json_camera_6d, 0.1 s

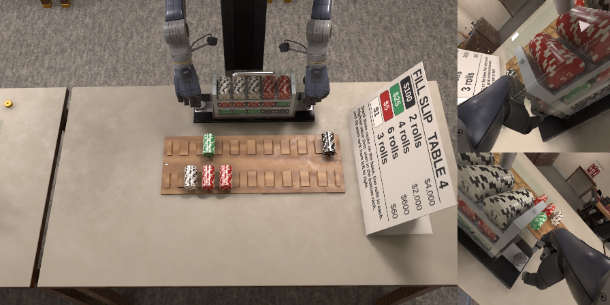R -109 -171 1467, 3 43 90, 23 88 -43, 28, tips 15 17 125, 15 76 125, 6 44 75, -10 40 66, -21 39 60. L 258 -168 1470, 3 43 90, 1 -90 43, 13, tips 15 -27 124, 15 -66 125, 6 -45 63, -11 -43 56, -22 -41 51. Base. Camera 1303, -3 -43 -90
{"right": {"position": [-0.109, -0.171, 1.467], "rotation": [0.974, -0.216, 0.072, 0.226, 0.876, -0.425], "gripper": 0.028, "thumb": [0.015, 0.017, 0.125], "index": [0.015, 0.076, 0.125], "middle": [0.006, 0.044, 0.075], "ring": [-0.010, 0.040, 0.066], "little": [-0.021, 0.039, 0.060]}, "left": {"position": [0.258, -0.168, 1.470], "rotation": [-0.999, 0.006, 0.033, 0.009, -0.902, 0.432], "gripper": 0.013, "thumb": [0.015, -0.027, 0.124], "index": [0.015, -0.066, 0.125], "middle": [0.006, -0.045, 0.063], "ring": [-0.011, -0.043, 0.056], "little": [-0.022, -0.041, 0.051]}, "base": [0.000, 0.000, 0.000]}

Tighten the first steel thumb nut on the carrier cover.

{"right": {"position": [-0.109, -0.171, 1.467], "rotation": [0.974, -0.216, 0.072, 0.226, 0.876, -0.425], "gripper": 0.028, "thumb": [0.015, 0.017, 0.125], "index": [0.015, 0.076, 0.125], "middle": [0.006, 0.044, 0.075], "ring": [-0.010, 0.040, 0.066], "little": [-0.021, 0.039, 0.060]}, "left": {"position": [0.258, -0.168, 1.471], "rotation": [-0.999, 0.006, 0.033, 0.009, -0.902, 0.432], "gripper": 0.000, "thumb": [0.017, -0.041, 0.120], "index": [0.017, -0.052, 0.121], "middle": [0.006, -0.045, 0.063], "ring": [-0.011, -0.043, 0.056], "little": [-0.021, -0.041, 0.051]}, "base": [0.000, 0.000, 0.000]}
